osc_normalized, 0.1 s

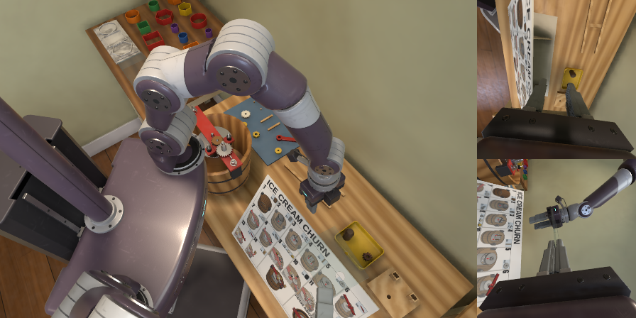R 441 -71 394, -5 100 0, 0 0 100, 3. L 423 165 294, 7 -1 -100, 72 69 5, 39. Base. Camera 348 -189 1078, -17 49 -86, 97 21 -8

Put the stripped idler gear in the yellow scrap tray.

[0.000, 0.000, 0.000, 0.000, 0.000, 0.000, 1.00, -0.138, -0.014, 0.066, 0.006, 0.034, -0.020, 0.16, 0.000, 0.000, 0.000]
